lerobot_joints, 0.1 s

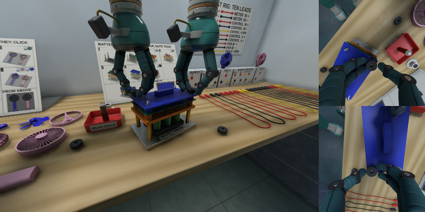R joints 99 58 -68 108 -87 91 -137, 468 -127 125, 0 0 -100, 88 47 0, 26, tips 0 -22 145, 12 21 146, -12 21 147. L joints 102 41 -67 99 -90 95 136, 464 26 125, 0 0 -100, 55 84 0, 27, tips 0 22 145, 12 -21 146, -12 -21 146. Torso joints 432. Head -6 25. Camera 195 -10 201, 90 -9 -42, -10 -99 0
{"right_j1.pos": 99.2, "right_j2.pos": 57.8, "right_j3.pos": -68.5, "right_j4.pos": 107.5, "right_j5.pos": -87.5, "right_j6.pos": 91.1, "right_j7.pos": -136.5, "right_grip.pos": 21, "right_thumb_x.pos": 0.0, "right_thumb_y.pos": -22.1, "right_thumb_z.pos": 145.4, "right_index_x.pos": 11.5, "right_index_y.pos": 21.1, "right_index_z.pos": 146.3, "right_middle_x.pos": -11.5, "right_middle_y.pos": 21.4, "right_middle_z.pos": 146.9, "left_j1.pos": 101.9, "left_j2.pos": 40.7, "left_j3.pos": -67.2, "left_j4.pos": 98.7, "left_j5.pos": -90.4, "left_j6.pos": 94.6, "left_j7.pos": 136.4, "left_grip.pos": 21, "left_thumb_x.pos": 0.0, "left_thumb_y.pos": 22.3, "left_thumb_z.pos": 145.4, "left_index_x.pos": 11.5, "left_index_y.pos": -21.3, "left_index_z.pos": 146.4, "left_middle_x.pos": -11.5, "left_middle_y.pos": -21.3, "left_middle_z.pos": 146.2, "t1.pos": 432.2, "pan.pos": -5.9, "tilt.pos": 25.0}

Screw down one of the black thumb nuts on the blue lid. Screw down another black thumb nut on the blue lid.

{"right_j1.pos": 98.4, "right_j2.pos": 57.7, "right_j3.pos": -67.6, "right_j4.pos": 107.6, "right_j5.pos": -87.9, "right_j6.pos": 91.6, "right_j7.pos": -164.6, "right_grip.pos": 13, "right_thumb_x.pos": 0.0, "right_thumb_y.pos": -17.8, "right_thumb_z.pos": 145.4, "right_index_x.pos": 11.5, "right_index_y.pos": 17.4, "right_index_z.pos": 147.1, "right_middle_x.pos": -11.5, "right_middle_y.pos": 16.2, "right_middle_z.pos": 146.9, "left_j1.pos": 101.7, "left_j2.pos": 40.7, "left_j3.pos": -67.0, "left_j4.pos": 99.0, "left_j5.pos": -90.5, "left_j6.pos": 94.8, "left_j7.pos": 164.6, "left_grip.pos": 14, "left_thumb_x.pos": 0.0, "left_thumb_y.pos": 18.0, "left_thumb_z.pos": 145.4, "left_index_x.pos": 11.5, "left_index_y.pos": -16.9, "left_index_z.pos": 146.4, "left_middle_x.pos": -11.5, "left_middle_y.pos": -17.7, "left_middle_z.pos": 146.2, "t1.pos": 432.2, "pan.pos": -5.9, "tilt.pos": 25.0}
